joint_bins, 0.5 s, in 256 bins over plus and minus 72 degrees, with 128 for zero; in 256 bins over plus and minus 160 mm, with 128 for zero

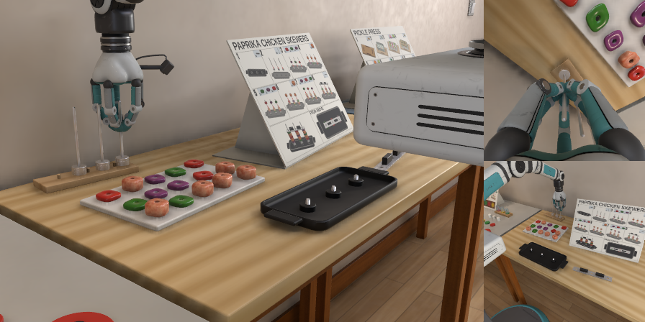R joints -2 67 49 0 65 -80, 784 27 99, 0 0 -100, 14 99 0, 2, tips 0 -7 145, 7 -2 144, 5 7 144, -6 8 144, -8 -3 144. Torso joints 780. Base. Camera -70 669 334, 61 -74 -29, -77 -64 0

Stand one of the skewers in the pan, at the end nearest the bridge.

128 120 128 128 135 128 0 128 131 126 126 129 126 126 126 126 129 126 126 132 129 125 128 128 128 128
